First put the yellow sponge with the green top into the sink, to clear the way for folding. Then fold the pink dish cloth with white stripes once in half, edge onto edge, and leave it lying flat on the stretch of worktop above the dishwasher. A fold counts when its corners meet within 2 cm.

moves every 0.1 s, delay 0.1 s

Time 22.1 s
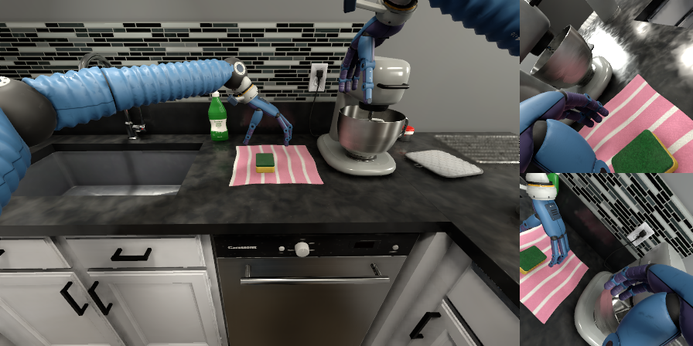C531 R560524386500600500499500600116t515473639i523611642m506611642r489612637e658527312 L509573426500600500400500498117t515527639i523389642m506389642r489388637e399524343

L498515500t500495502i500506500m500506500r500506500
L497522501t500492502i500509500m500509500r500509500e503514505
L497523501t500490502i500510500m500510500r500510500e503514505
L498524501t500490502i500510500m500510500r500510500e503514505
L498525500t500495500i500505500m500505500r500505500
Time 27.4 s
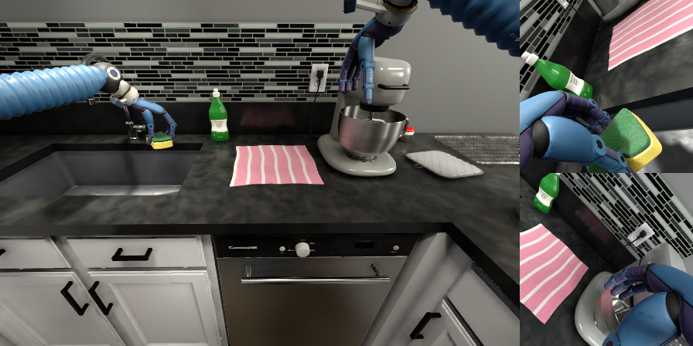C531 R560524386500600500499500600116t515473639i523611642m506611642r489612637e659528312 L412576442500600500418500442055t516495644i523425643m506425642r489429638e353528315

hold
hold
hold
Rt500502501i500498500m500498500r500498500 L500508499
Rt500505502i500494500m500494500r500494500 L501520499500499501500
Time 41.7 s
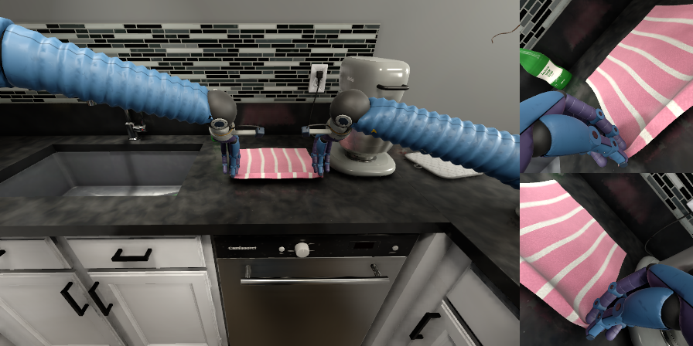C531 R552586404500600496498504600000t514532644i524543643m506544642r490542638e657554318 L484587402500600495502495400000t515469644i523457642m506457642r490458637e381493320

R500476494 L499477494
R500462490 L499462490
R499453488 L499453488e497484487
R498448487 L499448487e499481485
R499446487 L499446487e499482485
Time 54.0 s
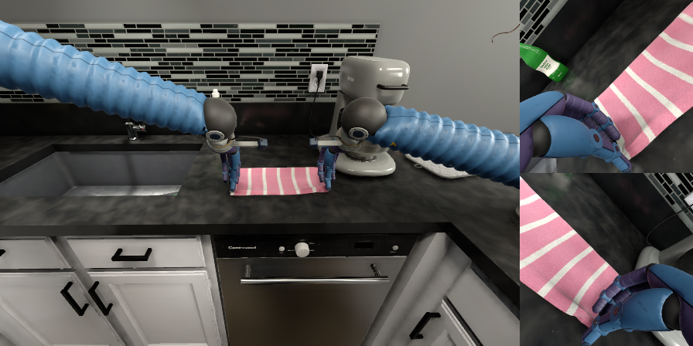C531 R553586387500600496498504600025t515521645i523561642m506561642r490562638e664554311 L485586386500600496502496400025t515478645i523439642m506439642r490439637e379488315

R500464479 L500465479
R499464477 L500464477e496484483
R499468479 L499469479
R499475483 L499475483
R499485490 L499485490
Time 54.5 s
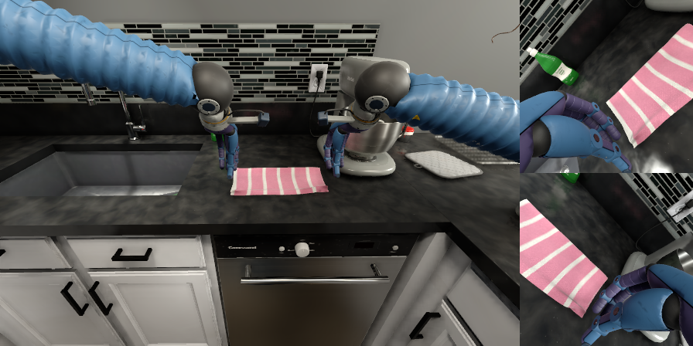C531 R554569378499600496498504600025t515521645i523561642m506561642r490562638e665547309 L486569376500600496502496400025t515478645i523439642m506439642r490439637e376479306

R499493496 L499493496
hold
hold
L499498498
hold
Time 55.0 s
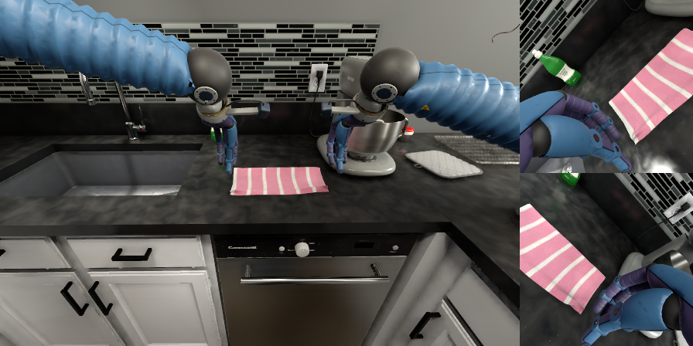C531 R554565375500600496498504600025t515521645i523561642m506561642r490562638e665545309 L485566374500600495502495400025t515478645i523439642m506439642r490439637e375478304

hold
R499498498
hold
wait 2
R498507503
R497517509
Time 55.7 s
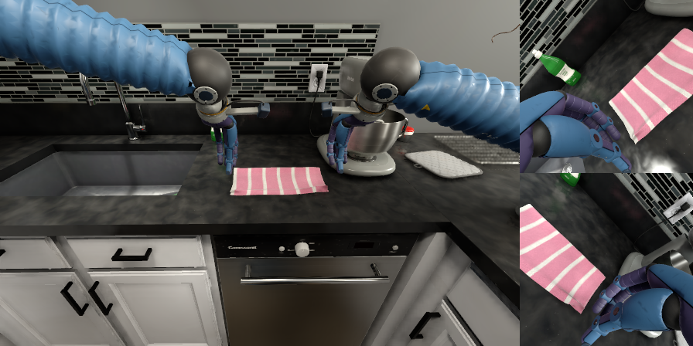C531 R554565375500600496498504600025t515521645i523561642m506561642r490562638e665545309 L485566374500600495502495400025t515478645i523439642m506439642r490439637e375478304

R496528515e497512505
R496535519
R496534518
R497530514
R498521509
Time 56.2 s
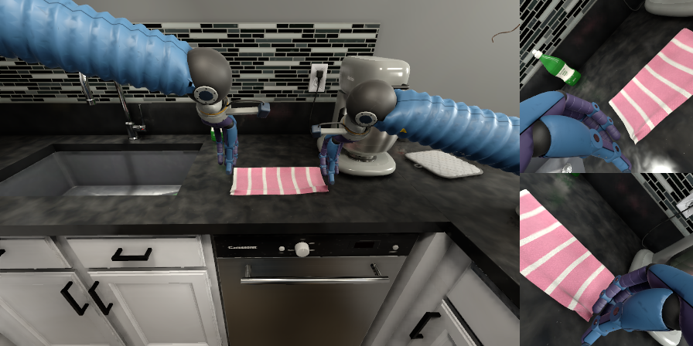C531 R552580383500600495498505600025t515521645i523561642m506561642r490562638e664551311 L485566374500600495502495400025t515478645i523439642m506439642r490439637e375478304

R499515504
R499510501
R499510500
R499510500
R499509500
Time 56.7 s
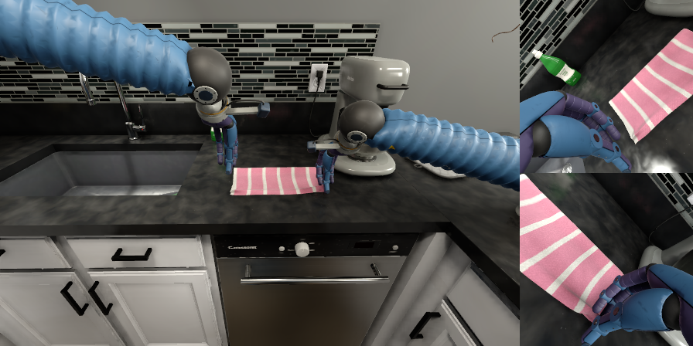C531 R552589386500600496498504600025t515521645i523561642m506561642r490562638e663556312 L485565373500600495502495400025t515478645i523439642m506439642r490439637e375478304

R499505499
hold
hold
hold
R499490499
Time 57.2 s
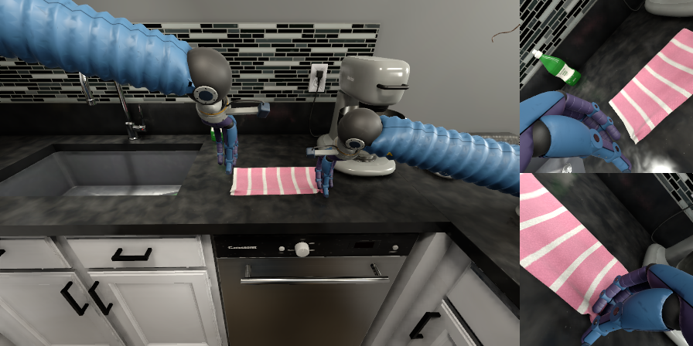C531 R552592386500600496498504600025t515521645i523561642m506561642r490562638e664557311 L485565374500600495502495400025t515478645i523439642m506439642r490439637e375478304

R499482499
R499476497
R500473493
R501469487
R502465482e502483496
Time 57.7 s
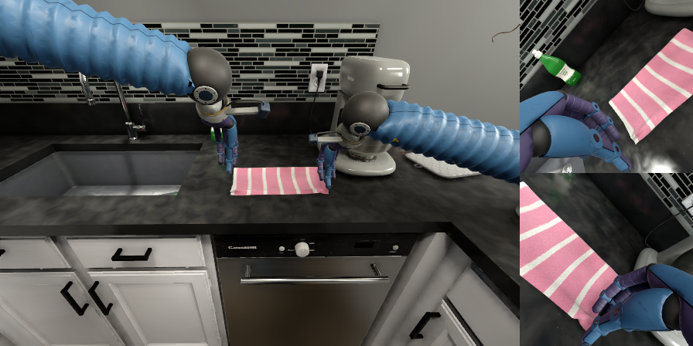C531 R552584385500600496498504600025t515521645i523561642m506561642r490562638e663554311 L485565373500600495502495400025t515478645i523439642m506439642r490439637e375478304

R502463480
R501465480
R501473484
R500480489
R500489494
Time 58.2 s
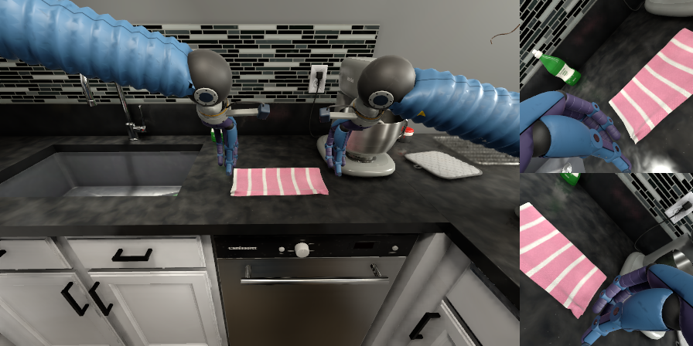C531 R554567376499600496498504600025t515521645i523561642m506561642r490562638e665546309 L485566374500600495502495400025t515478645i523439642m506439642r490439637e375478305

hold
hold
hold
hold
hold
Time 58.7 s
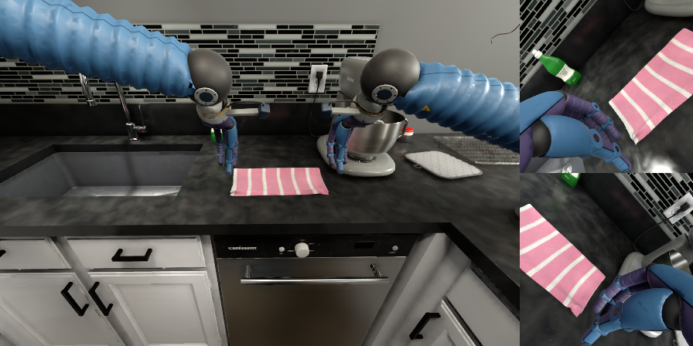C531 R554566375500600496498504600025t515521645i523561642m506561642r490562638e665545309 L485566374500600495502495400025t515478645i523439642m506439642r490439637e375478304

hold
hold
hold
hold
hold
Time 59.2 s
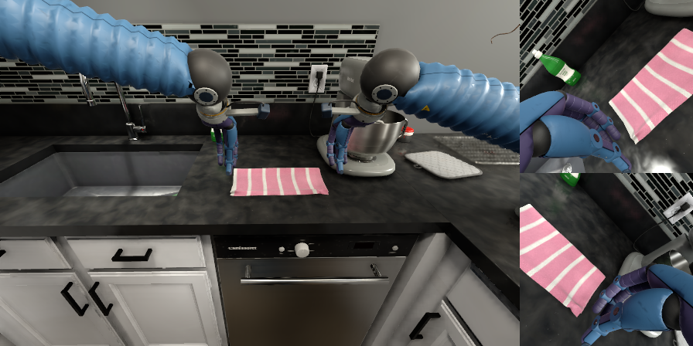C531 R554566375500600496498504600025t515521645i523561642m506561642r490562638e665545309 L485566374500600495502495400025t515478645i523439642m506439642r490439637e375478304

done
